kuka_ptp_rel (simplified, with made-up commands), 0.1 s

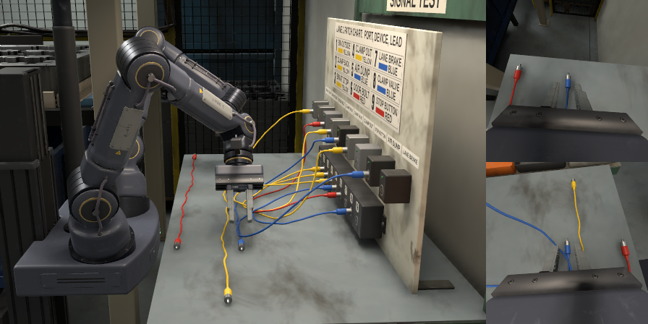R joints -15 25 9 110 -57 85 140, 399 -246 67, 1 -65 -76, -100 -1 0, 29. L joints 23 14 19 112 -71 72 121, 391 435 65, -1 64 -77, 100 1 0, 30. Torso joints 380. Base. Camera 361 -1406 532, 4 96 -28, 100 -4 0

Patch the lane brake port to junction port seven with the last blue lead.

R: PTP_REL {A1 1.33, A2 -0.78, A3 -0.73, A4 0.65, A5 -0.99, A6 -1.31, A7 -1.05}
L: PTP_REL {A1 2.22, A2 1.51, A3 1.07, A4 -0.42, A5 -1.34, A6 -0.46, A7 1.02}
